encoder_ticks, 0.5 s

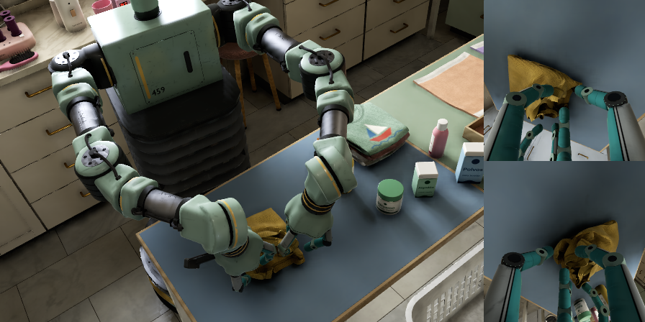R joints 89 7 -84 43 -118 119 39, 602 -45 883, -23 21 -95, -70 65 31, 39, tips 0 -28 147, 25 14 146, -24 14 146. L joints 93 11 -96 47 -103 110 49, 599 65 879, -22 -21 -95, 62 72 -31, 40, tips 0 28 147, 24 -14 147, -24 -14 147. Torso joints 277. Base. Camera 1124 -199 1704, -68 23 -70, 43 89 -12
3058,2127,1098,2533,702,3405,2496,39,0,-28,147,25,14,146,-24,14,146,3101,2171,958,2586,879,3304,2609,40,0,28,147,24,-14,147,-24,-14,147,277,0,0,2048

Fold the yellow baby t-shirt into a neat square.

3066,2127,1096,2533,703,3412,2494,40,0,-27,147,24,14,146,-23,13,146,3108,2172,957,2590,880,3310,2609,40,0,27,147,24,-14,147,-24,-14,147,277,0,0,2048
